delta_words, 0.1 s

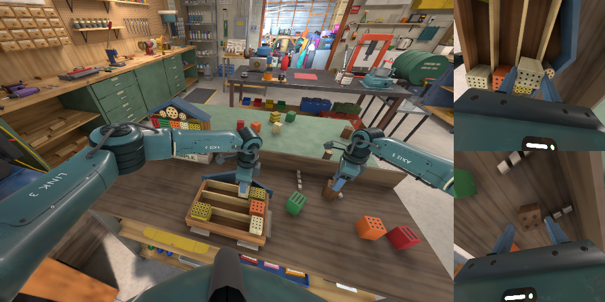R 433 492 403, 0 100 1, 54 0 84, 64. L 65 470 373, 2 100 7, 26 -7 96, 47. Base. Head 0 40. Camera 585, 0 64 77, 100 0 0

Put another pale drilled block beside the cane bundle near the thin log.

R right 0 L down 4 near 2 close 10 B500500500
